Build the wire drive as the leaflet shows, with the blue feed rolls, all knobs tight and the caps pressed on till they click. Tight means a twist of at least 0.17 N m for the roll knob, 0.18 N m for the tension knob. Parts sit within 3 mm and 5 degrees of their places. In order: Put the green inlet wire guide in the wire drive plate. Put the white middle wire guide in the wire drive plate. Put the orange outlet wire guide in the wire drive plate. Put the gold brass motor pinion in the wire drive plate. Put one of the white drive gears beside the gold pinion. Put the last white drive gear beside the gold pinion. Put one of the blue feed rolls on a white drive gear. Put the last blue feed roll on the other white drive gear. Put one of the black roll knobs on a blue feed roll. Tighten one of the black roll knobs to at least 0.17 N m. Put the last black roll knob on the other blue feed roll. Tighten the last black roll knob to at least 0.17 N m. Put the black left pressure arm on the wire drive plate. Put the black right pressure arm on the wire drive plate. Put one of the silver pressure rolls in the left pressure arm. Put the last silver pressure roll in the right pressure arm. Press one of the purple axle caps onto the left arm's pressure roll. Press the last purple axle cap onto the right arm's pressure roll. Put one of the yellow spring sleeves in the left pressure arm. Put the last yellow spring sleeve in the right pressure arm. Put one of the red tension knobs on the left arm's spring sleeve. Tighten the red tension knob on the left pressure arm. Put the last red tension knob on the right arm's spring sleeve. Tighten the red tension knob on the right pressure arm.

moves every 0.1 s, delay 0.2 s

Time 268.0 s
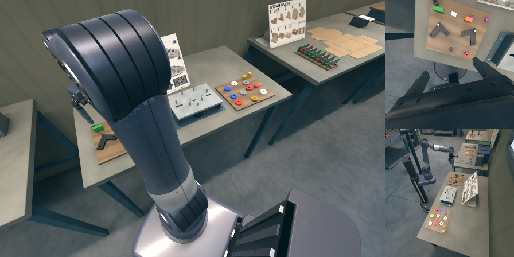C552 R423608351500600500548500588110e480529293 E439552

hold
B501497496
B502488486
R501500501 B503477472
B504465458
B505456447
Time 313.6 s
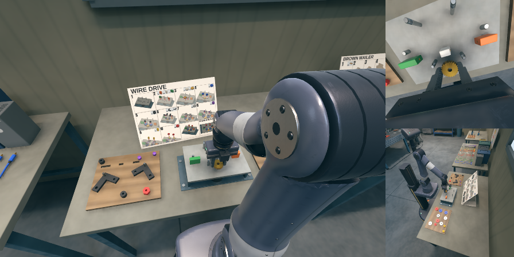C546 R525645344500600500599500516038e531528282 E490546

hold
hold
hold
R501499501
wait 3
R501503499
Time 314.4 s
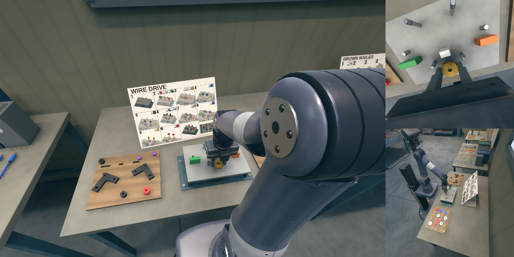C546 R525645344500600500599500517038e531528283 E490546

R501505499
R501505499
R501504500
R501503500
hold
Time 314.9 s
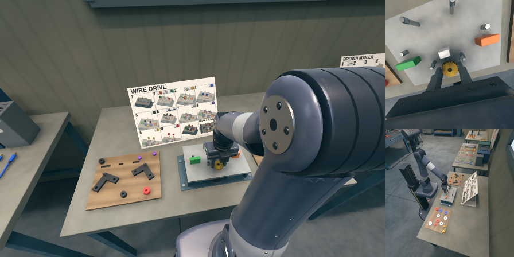C546 R525647344500600500599500517038e531528284 E490546

hold
hold
R501503500
R501507500
R501507500
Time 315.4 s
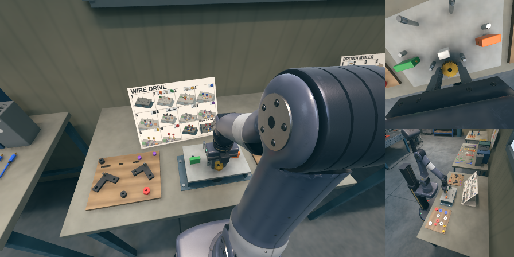C546 R525647344500600500599500517038e531529285 E490546

R501505500
R501503500
hold
hold
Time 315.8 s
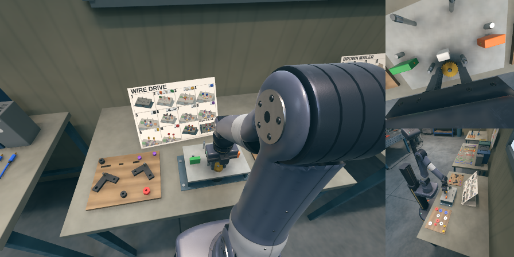C546 R525650344500600500599500516038e531529287 E490546

R501502500500500500514
R501502500500500500509
hold
hold
R500499499
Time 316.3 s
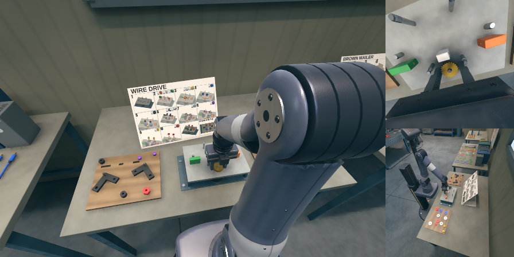C546 R525651344500600500599500516047e531529288 E490546

hold
hold
hold
R500493500
R501486500
